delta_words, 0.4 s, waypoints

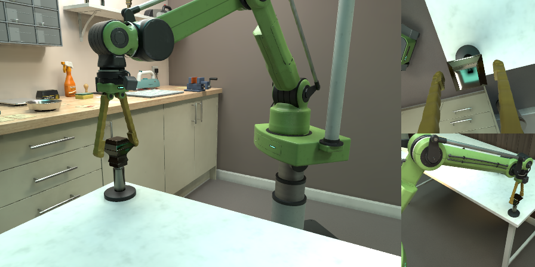R -204 204 679, 0 100 0, -53 0 -84, 96. Camera 332, 0 24 97, 100 -1 0

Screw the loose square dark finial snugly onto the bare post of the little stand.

R right 0 ccw 45
